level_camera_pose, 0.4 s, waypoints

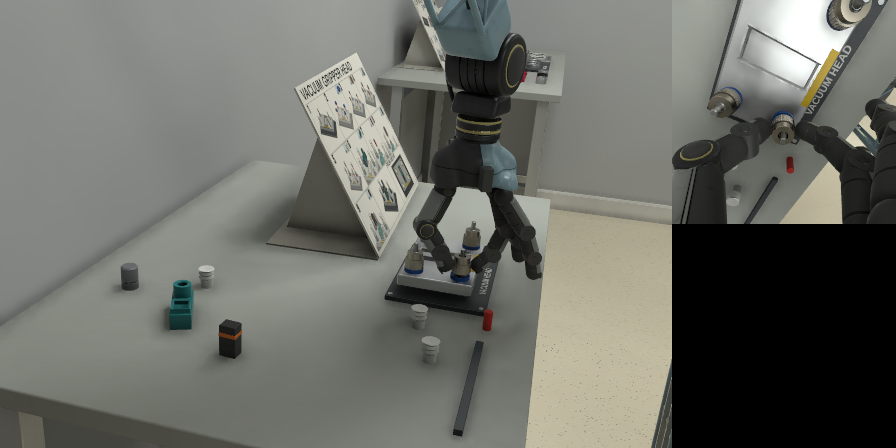R 202 422 1001, 0 100 0, 99 0 11, 25, tips 0 -26 175, 30 95 177, 0 22 177, -30 94 176. Base. Camera 488, 2 35 93, 100 -5 0
R550606500500600500599500511025t500500500i500500500m500500500r500500500 B500500500

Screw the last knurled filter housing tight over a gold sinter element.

R550606500500600500600500509007t500513496i500524486m500479492r500524486
